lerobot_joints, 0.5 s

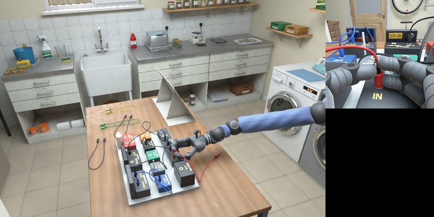R joints -28 33 30 90 -19 17 130, 597 -774 84, 99 0 -13, -1 -100 -9, 5, tips 0 -17 158, 15 7 158, -15 15 160. Torso joints 947. Base. Camera 970 70 871, -31 -81 -50, -92 38 -3
{"j1.pos": -27.9, "j2.pos": 33.3, "j3.pos": 30.3, "j4.pos": 90.4, "j5.pos": -19.0, "j6.pos": 16.6, "j7.pos": 129.7, "grip.pos": 3, "thumb_x.pos": 0.0, "thumb_y.pos": -16.5, "thumb_z.pos": 158.1, "index_x.pos": 15.2, "index_y.pos": 6.6, "index_z.pos": 157.8, "middle_x.pos": -15.2, "middle_y.pos": 14.8, "middle_z.pos": 159.9, "t1.pos": 947.2, "forward.pos": 0.0, "left.pos": 0.0, "turn_left.pos": 0.0}

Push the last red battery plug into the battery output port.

{"j1.pos": -33.5, "j2.pos": 33.1, "j3.pos": 34.2, "j4.pos": 96.0, "j5.pos": -19.0, "j6.pos": 15.9, "j7.pos": 132.2, "grip.pos": 12, "thumb_x.pos": 0.0, "thumb_y.pos": -21.5, "thumb_z.pos": 158.5, "index_x.pos": 15.2, "index_y.pos": 20.0, "index_z.pos": 159.9, "middle_x.pos": -15.2, "middle_y.pos": 19.6, "middle_z.pos": 159.8, "t1.pos": 947.2, "forward.pos": 0.0, "left.pos": 0.0, "turn_left.pos": 0.0}
